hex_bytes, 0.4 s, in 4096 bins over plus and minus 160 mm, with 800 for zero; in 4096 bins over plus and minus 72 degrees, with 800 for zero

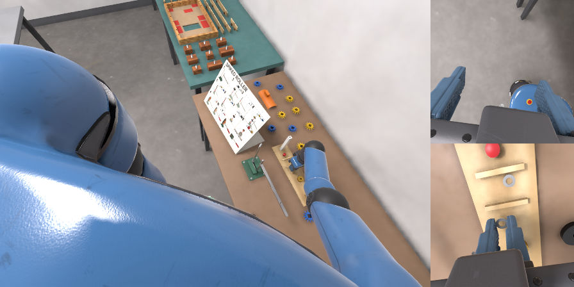R 404 922 328, 0 100 0, 95 0 33, 14. L -366 692 333, 8 91 41, 98 0 -19, 94. Base. Camera 1747, 0 89 45, 100 0 0

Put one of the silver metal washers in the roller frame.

84878B5AE800800800E58800800800800800800000800800800
